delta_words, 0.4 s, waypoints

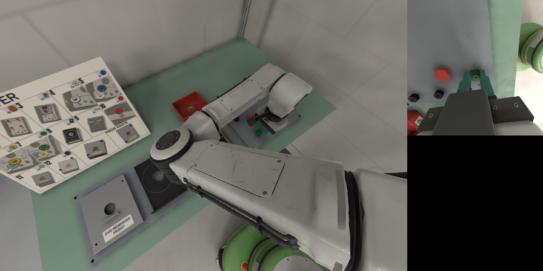R 231 524 272, 0 100 0, 56 0 -83, 24. Base. Head -34 64. Camera 543, 0 90 44, 100 0 0

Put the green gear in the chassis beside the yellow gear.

R right 1 down 2 tipaway 0 close 6 B500500500
